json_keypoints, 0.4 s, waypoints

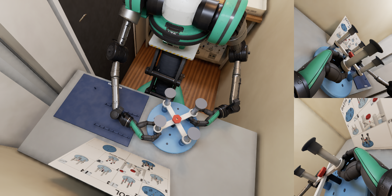R 510 116 94, -54 84 -4, 84 54 1, 27, tips 15 25 124, 21 71 126, 4 63 123, -13 63 122, -28 65 109. L 355 247 95, 9 -100 -3, -100 -9 1, 29, tips 14 -28 123, 21 -79 125, 4 -67 124, -13 -69 122, -27 -71 110. Base. Camera 710 135 804, -42 -17 -89, -43 90 2
{"right": {"points": [575.5, 15.7, 97.9, 490.4, 103.4, 93.4, 530.0, 129.1, 93.7], "thumb": [14.7, 25.2, 124.1], "index": [21.0, 71.3, 125.9], "middle": [4.2, 63.4, 123.2], "ring": [-12.6, 63.3, 121.8], "little": [-27.5, 65.4, 109.5]}, "left": {"points": [344.2, 366.4, 98.4, 330.9, 244.7, 94.9, 379.9, 249.3, 94.6], "thumb": [13.8, -28.4, 123.2], "index": [20.8, -78.7, 125.2], "middle": [4.3, -66.6, 124.2], "ring": [-12.6, -69.5, 121.7], "little": [-27.4, -71.3, 109.6]}, "base": [0.0, 0.0, 0.000]}

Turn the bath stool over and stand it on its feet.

{"right": {"points": [576.2, 16.0, 108.3, 497.3, 107.7, 104.0, 524.2, 125.3, 104.2], "thumb": [18.6, 58.0, 111.1], "index": [20.0, 47.2, 118.9], "middle": [4.2, 60.4, 121.8], "ring": [-11.6, 58.2, 119.8], "little": [-27.6, 62.3, 108.5]}, "left": {"points": [345.3, 366.9, 109.0, 339.0, 245.9, 105.5, 373.1, 248.9, 105.3], "thumb": [17.7, -47.9, 117.4], "index": [21.0, -63.3, 123.0], "middle": [4.1, -58.4, 122.5], "ring": [-12.6, -66.5, 121.0], "little": [-27.4, -68.7, 109.6]}, "base": [0.2, -0.2, 0.000]}
